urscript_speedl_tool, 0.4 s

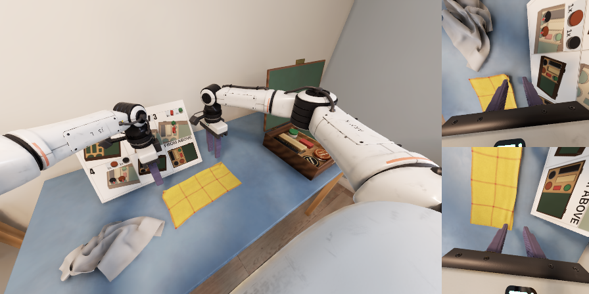R -31 443 496, 0 100 0, -60 0 80, 43. L -239 442 351, 0 100 0, -55 0 83, 40. Base. Head -32 40. Camera 524, 0 64 77, 100 0 0

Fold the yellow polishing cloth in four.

speedl(in_tool([0.093, -0.054, 0.000, -0.01, 0.00, -1.11]), a=5) # right
rq_move(153) # right
speedl(in_tool([0.089, -0.094, -0.007, 0.02, -0.01, -0.13]), a=5) # left
rq_move(175) # left
set_base([0.000, 0.000, 0.000])
set_head([0.00, 0.00])
